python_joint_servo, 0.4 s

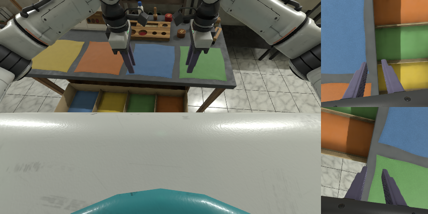R joints 78 28 -71 89 79 -103 -32, 498 -131 888, 0 0 -100, 100 0 0, 36. L joints 77 28 -70 90 78 -103 -31, 497 131 887, 0 0 -100, -100 -1 0, 36. Torso joints 312. Base. Head 0 66. Camera 130 0 1258, 41 0 -91, 0 -100 0
right.servo_j([1.354, 0.486, -1.231, 1.557, 1.372, -1.803, -0.557])
right.gripper.move(0.036)
left.servo_j([1.345, 0.492, -1.224, 1.571, 1.367, -1.802, -0.542])
left.gripper.move(0.036)
torso.move(0.312)
base.move(0.000, 0.000, 0.000)
head.move(0.001, 1.150)

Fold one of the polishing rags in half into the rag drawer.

right.servo_j([1.352, 0.482, -1.233, 1.545, 1.371, -1.800, -0.565])
left.servo_j([1.345, 0.487, -1.226, 1.557, 1.366, -1.800, -0.550])
base.move(0.009, 0.000, 0.000)
